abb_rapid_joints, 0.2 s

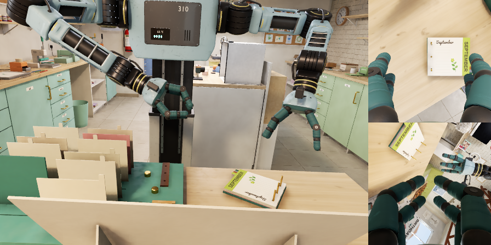R joints 94 39 -131 126 -44 -17 88, 365 57 235, 23 88 -42, -42 48 77, 13, tips 19 -15 131, 19 14 131, -19 14 131, -19 -15 131. L joints 69 92 -93 119 -99 44 -95, 426 348 180, 36 -23 -91, -54 -84 0, 112, tips 18 66 131, 19 -66 131, -19 -66 131, -19 66 131. Torso joints 834. Base. Camera 1062 40 441, -94 2 -33, 0 100 4
T_ROB_R: MoveAbsJ [94.0,38.6,-130.7,125.9,-43.7,-16.6,87.9], vmax, fine, tool0;
T_ROB_R: g_MoveTo 12.7;
T_ROB_R: Set_thumb [18.7,-14.6,130.9];
T_ROB_R: Set_index [18.6,14.3,130.5];
T_ROB_R: Set_middle [-18.6,14.0,130.6];
T_ROB_R: Set_ring [-18.6,-14.6,131.3];
T_ROB_L: MoveAbsJ [69.1,92.3,-92.8,119.4,-99.2,44.0,-94.9], vmax, fine, tool0;
T_ROB_L: g_MoveTo 111.7;
T_ROB_L: Set_thumb [18.4,66.3,131.4];
T_ROB_L: Set_index [18.6,-65.7,131.1];
T_ROB_L: Set_middle [-18.6,-65.9,131.0];
T_ROB_L: Set_ring [-18.6,66.3,130.9];
Set_torso [833.5];
Set_base [0.0,0.0,0.0];

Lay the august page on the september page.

T_ROB_R: MoveAbsJ [104.4,43.6,-132.1,126.3,-44.5,-0.3,85.8], vmax, fine, tool0;
T_ROB_R: Set_index [18.6,14.4,130.5];
T_ROB_R: Set_middle [-18.6,14.1,130.6];
T_ROB_R: Set_ring [-18.6,-14.5,131.3];
T_ROB_L: MoveAbsJ [69.1,92.2,-92.8,119.4,-99.3,44.1,-94.8], vmax, fine, tool0;
T_ROB_L: Set_thumb [18.4,65.9,131.6];
T_ROB_L: Set_index [18.6,-66.1,131.0];
T_ROB_L: Set_middle [-18.6,-65.8,130.6];
T_ROB_L: Set_ring [-18.6,65.9,130.8];
Set_base [0.1,-0.2,0.0];
